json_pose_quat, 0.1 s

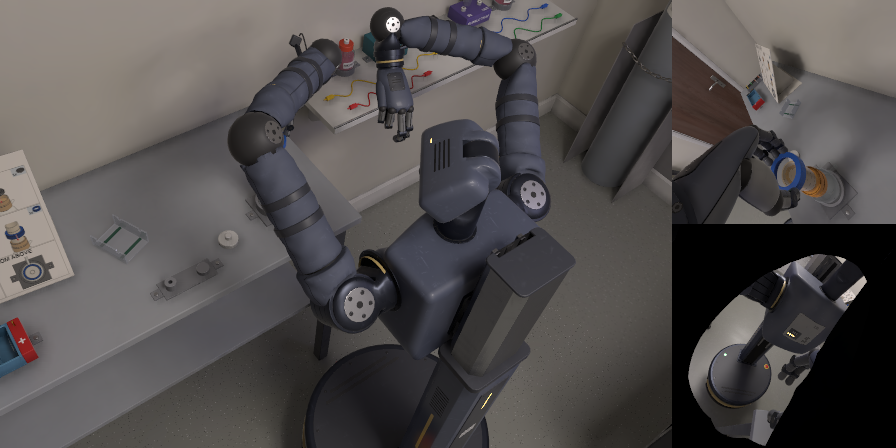R 371 -130 1062, 0 0 -100, -94 34 0, 44, tips 15 18 125, 23 76 125, 6 76 125, -10 40 66, -21 39 60. L 506 108 1041, 0 0 -100, -17 -99 0, 52, tips 14 -16 124, 21 -82 126, 4 -84 125, -12 -77 122, -27 -79 109. Base. Camera -382 665 2063, 47 -41 -78, -58 -81 8
{"right": {"position": [0.371, -0.130, 1.062], "rotation": [0.000, 0.574, -0.819, 0.000], "gripper": 0.044, "thumb": [0.015, 0.018, 0.125], "index": [0.023, 0.076, 0.125], "middle": [0.006, 0.076, 0.125], "ring": [-0.010, 0.040, 0.066], "little": [-0.021, 0.039, 0.060]}, "left": {"position": [0.506, 0.108, 1.041], "rotation": [0.002, 0.997, -0.083, 0.001], "gripper": 0.052, "thumb": [0.014, -0.016, 0.124], "index": [0.021, -0.082, 0.126], "middle": [0.004, -0.084, 0.125], "ring": [-0.012, -0.077, 0.122], "little": [-0.027, -0.079, 0.109]}, "base": [0.000, 0.000, 0.000]}

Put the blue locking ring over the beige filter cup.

{"right": {"thumb": [0.015, 0.018, 0.124], "middle": [0.007, 0.076, 0.125], "ring": [-0.010, 0.040, 0.067], "little": [-0.021, 0.039, 0.059]}, "left": {"position": [0.507, 0.108, 1.024], "gripper": 0.037, "thumb": [0.016, -0.037, 0.120], "index": [0.020, -0.067, 0.124], "middle": [0.004, -0.077, 0.124]}}
